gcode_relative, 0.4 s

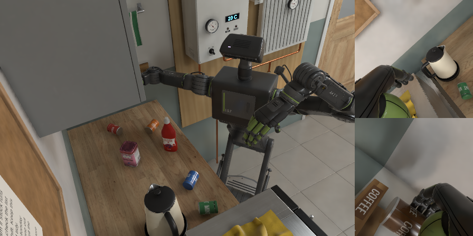R 289 -838 1220, -51 -86 0, 86 -51 1, 47, tips 15 14 124, 21 76 125, 4 76 125, -12 76 122, -28 88 110. L 471 202 1386, 4 -5 -100, -75 66 -7, 96, tips 15 12 123, 21 -106 124, 4 -106 125, -13 -107 122, -28 -104 102. Base. Camera 1148 335 2002, -65 -43 -62, -49 87 -9

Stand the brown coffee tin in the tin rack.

T1 G91 G1 X-16.8 Y-24.3 Z-6.8 A0.5 B0.6 C0.0 S32.4
T2 G91 G1 X-0.3 Y-0.4 Z0.2
